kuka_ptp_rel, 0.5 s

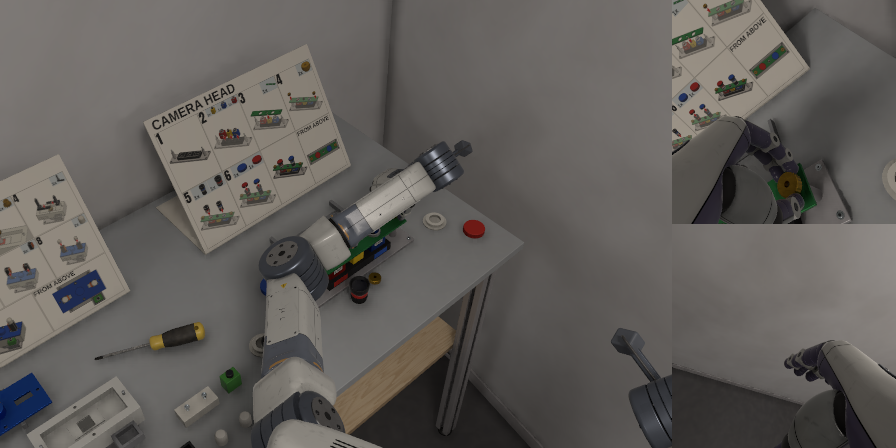R joints 117 13 -83 93 -100 96 -101, 519 42 274, 0 0 -100, 100 0 0, 96, tips 15 -12 123, 21 106 124, 4 106 125, -13 107 122, -28 104 102. L joints 41 75 -19 72 32 -112 90, 410 739 80, 0 0 -100, 45 -89 0, 18, tips 16 -29 124, 24 -61 125, 6 -62 125, -10 -42 56, -22 -42 51. Torso joints 606. Base. Camera -17 -206 1097, 21 67 -72, 95 -30 0

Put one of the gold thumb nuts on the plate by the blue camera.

R: PTP_REL {A1 -0.09, A2 0.01, A3 -0.06, A4 -0.03, A5 -0.06, A6 -0.07, A7 -0.03}
L: PTP_REL {A1 -13.65, A2 23.36, A3 -11.89, A4 11.61, A5 29.21, A6 35.61, A7 -13.68}
L: GRIP(2.6)
L: SET_thumb({thumb_x 0.1, thumb_y 2.9, thumb_z 1.5})
L: SET_index({index_x 0.0, index_y -1.0, index_z 0.5})
L: SET_middle({middle_x 0.8, middle_y -2.1, middle_z 1.2})
